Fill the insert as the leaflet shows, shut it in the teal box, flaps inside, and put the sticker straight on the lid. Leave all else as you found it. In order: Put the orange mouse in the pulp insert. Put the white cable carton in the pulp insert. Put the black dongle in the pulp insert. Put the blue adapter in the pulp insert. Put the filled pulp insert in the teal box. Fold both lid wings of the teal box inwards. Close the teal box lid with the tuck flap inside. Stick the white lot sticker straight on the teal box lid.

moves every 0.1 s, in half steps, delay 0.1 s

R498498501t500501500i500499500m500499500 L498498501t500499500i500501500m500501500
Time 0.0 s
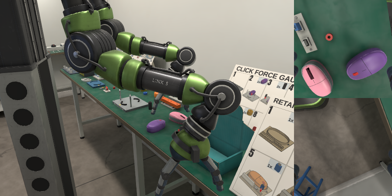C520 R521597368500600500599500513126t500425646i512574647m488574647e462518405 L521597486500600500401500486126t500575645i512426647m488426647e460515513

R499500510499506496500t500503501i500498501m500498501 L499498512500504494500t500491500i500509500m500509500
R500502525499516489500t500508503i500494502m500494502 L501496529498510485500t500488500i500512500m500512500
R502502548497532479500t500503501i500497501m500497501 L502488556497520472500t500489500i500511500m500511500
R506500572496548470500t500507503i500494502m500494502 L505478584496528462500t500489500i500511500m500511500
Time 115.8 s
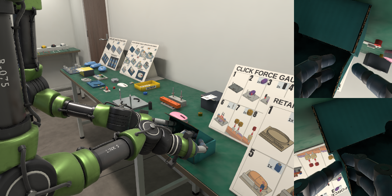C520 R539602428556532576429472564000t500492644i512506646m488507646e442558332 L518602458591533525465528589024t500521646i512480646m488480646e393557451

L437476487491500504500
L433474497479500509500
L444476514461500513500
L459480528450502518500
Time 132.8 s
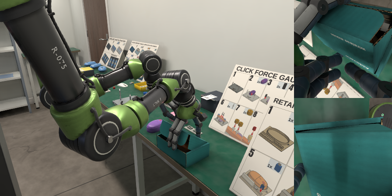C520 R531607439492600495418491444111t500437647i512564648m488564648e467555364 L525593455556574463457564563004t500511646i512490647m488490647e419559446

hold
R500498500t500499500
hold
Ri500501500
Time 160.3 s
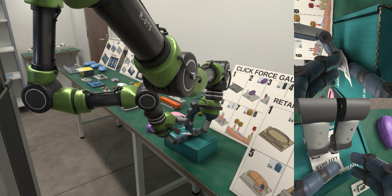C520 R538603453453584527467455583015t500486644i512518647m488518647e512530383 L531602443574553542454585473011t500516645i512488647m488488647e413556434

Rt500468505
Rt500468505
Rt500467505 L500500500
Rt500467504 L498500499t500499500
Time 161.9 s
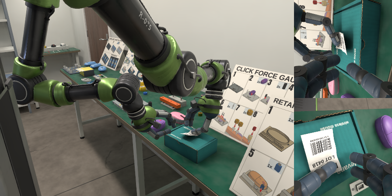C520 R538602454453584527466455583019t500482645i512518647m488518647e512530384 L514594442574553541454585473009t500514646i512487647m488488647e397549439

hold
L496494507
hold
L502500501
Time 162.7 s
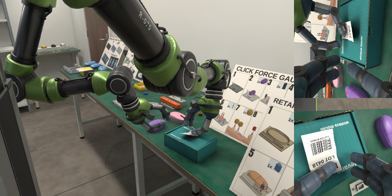C520 R539602454453584527466455583019t500482645i512518647m488518647e512530384 L511590445574553542454585473009t500514646i512487647m488488647e392547437

L506502502
hold
hold
hold
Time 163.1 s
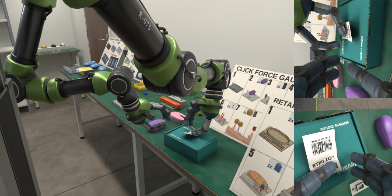C520 R539602454453584527466455583019t500482645i512518647m488518647e512530384 L511590445574553542454585473009t500514646i512487647m488488647e393547437

R496514491t500477504i500497500m500497500 L495492509t500502500i500498500m500497500
R496500491499500498500t500493502i500494500m500495500 L487482519t500511500i500489500m500489500
R497492489493494486500t500497501m500495500 L473468532t500519500i500481500m500481500
R496486484487488470500t500501500i500498499m500499499 L462456542t500522500i500477500m500477500
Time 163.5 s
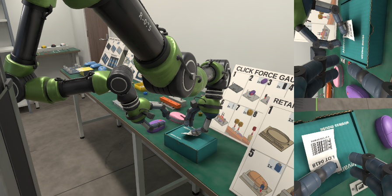C520 R538602454454584527466455583017t500482645i512516647m488516647e512531383 L510589447574553542454585473015t500517646i512485647m488485647e392547435

R496486484481482456500t500507498i500496498m500496498 L454450548
R495488486479480447500t500509497i500496498m500496498 L454448550m500491500
R495494486478478444500t500508498m500496499 L460458541
R497498489478480444500t500499502i500502501m500502501 L471468532i500499500
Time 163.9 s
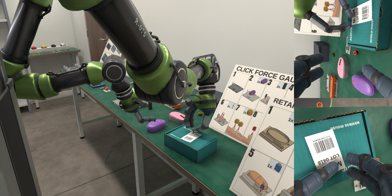C520 R539601452470594515452471583008t500486644i512511645m488511645e505535383 L504582455574553541454585473057t500538646i512463647m488463647e386543424

R498508491481482454500t500503499i500497499m500497499 L485482519
R500514494486486465500t500498502i500502501m500502501
R500522494491492479500t500503499i500497500m500498500
R497526495t500498502i500502502m500502502
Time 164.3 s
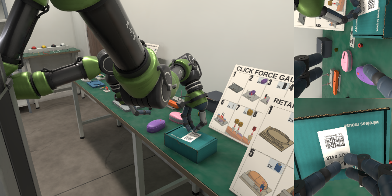C520 R539602450496600503439495579003t500489644i512510645m488510645e497537383 L501578459574553541454585473059t500539646i512462647m488463647e386542416

R497520497t500503499i500497499m500498499
R497508497t500498502i500502501m500501501
R494494492t500497501m500502501
R487480486t500496502i500503501
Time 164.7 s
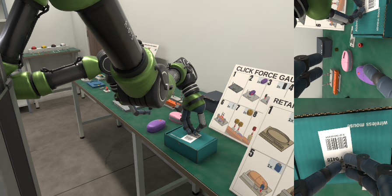C520 R539604450501600500437500578003t500490644i512509646m488510645e496537384 L501578459574553542454585473059t500539646i512462647m488463647e386542416

R475478477m500503501
R466486470t500499500m500501500
R468508471t500501500
R477524479
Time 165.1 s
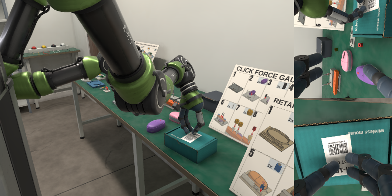C520 R536602447500600500437500578009t500486646i512512647m488512647e494540380 L501578459574553542454585473059t500539646i512462647m488463647e386542416

R489526489
R495516495502498499500
R499510498502496499500
R499508498504496499500
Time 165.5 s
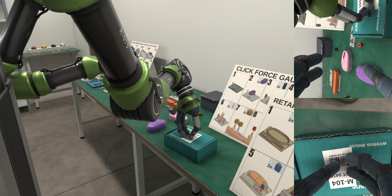C520 R533604445501600501437500578008t500487646i512512647m488512646e492542378 L501578459574553542454585473059t500539646i512462647m488463647e386542416

R499496498504494499500
R499478498507494498500t500499500
R499452498507494498500
R500428492511494497500
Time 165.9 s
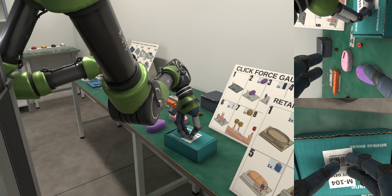C520 R533604445502600503435499576008t500487646i512512647m488512646e491544376 L501578459574553542454585473059t500539646i512462647m488463647e386542416

R500416469520496493500
R500412444532498490500
R499418417539502486500
R499424404543506485500
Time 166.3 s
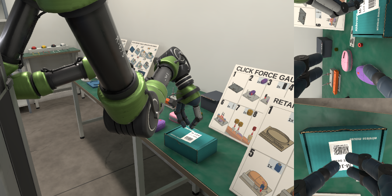C520 R533591442506599513433494574008t500486645i512512647m488512646e489549367 L501578459574553542454585473059t500539646i512462647m488463647e386542416

R496434406539508487500
R497442417532510490500
R497456435522512494500
R498470454513512497500
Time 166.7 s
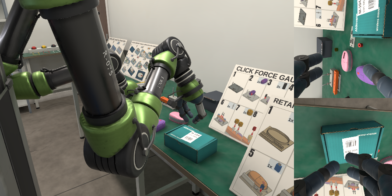C520 R533580428514593535435482574008t500486645i512512647m488512646e483556348 L501578459574553542454585473059t500539646i512462647m488463647e386542416

R499484473
R499492487
hold
hold
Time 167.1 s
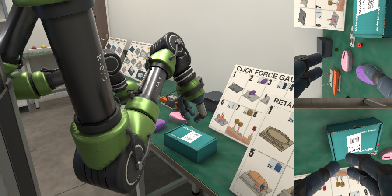C520 R533576422517590539438479576008t500486645i512512647m488512646e481558342 L501578459574553542454585473059t500539646i512462647m488463647e386542416

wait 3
L497498497
hold
hold
L498498499
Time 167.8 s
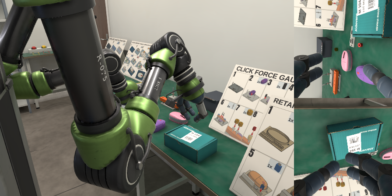C520 R533576422517591539438479576008t500486645i512512647m488512646e481558342 L500578459574553542454585473059t500539646i512462647m488463647e385541416

hold
hold
hold
Rt500492500i500509500m500509500
Rt500483500i500517500m500517500
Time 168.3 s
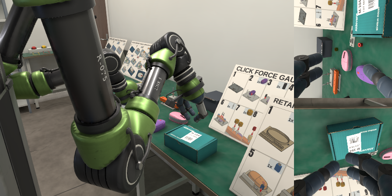C520 R533576422517591539438479576009t500486645i512512647m488512646e481558342 L500577459574553542454585473059t500539646i512462647m488463647e385541416

Rt500476500i500524500m500524500
Rt500474500i500527500m500527500
Rt500480500i500521500m500521500
hold
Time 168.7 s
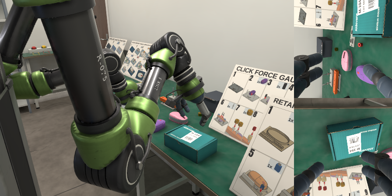C520 R533576422517591539438479576062t500459646i512539647m488539647e481558342 L500577459574553542454585473059t500539646i512462647m488463647e385541416

hold
hold
hold
hold
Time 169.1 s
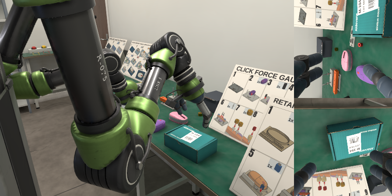C520 R533576422517591539438479576078t500452646i512547647m488547647e481558342 L500577459574553542454585473059t500539646i512462647m488463647e385541416

hold
hold
hold
hold
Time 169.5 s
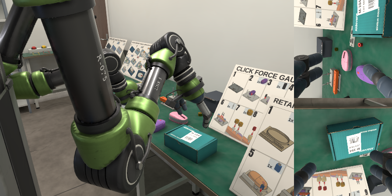C520 R533576422517591539438479576078t500452646i512547647m488547647e481558342 L500577459574553542454585473059t500539646i512462647m488463647e385541416

hold
hold
hold
hold
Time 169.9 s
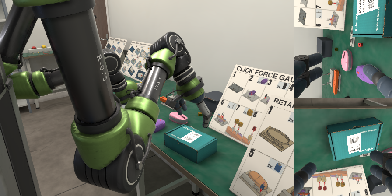C520 R533576422517591539438479576078t500452646i512547647m488547647e481558342 L500577459574553542454585473059t500539646i512462647m488463647e385541416

done
